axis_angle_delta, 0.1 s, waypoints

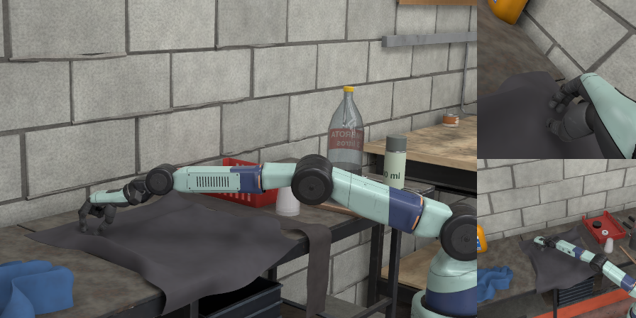R 932 -186 921, 40 -9 -91, 89 -21 41, 15, tips 15 32 124, 23 62 126, 6 61 126, -10 40 66, -21 39 60. Camera 687 1647 1524, -7 -97 -22, -100 7 2

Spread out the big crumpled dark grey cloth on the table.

position: -0.1 0.1 -0.6; rotation: 0.41 0.47 -0.78 0.5; gripper: 1.9; thumb: 0.1 -0.5 0.1; index: 0.0 -0.1 0.0; middle: 0.0 0.0 0.0; ring: -0.1 0.0 0.0; little: 0.0 0.0 -0.1
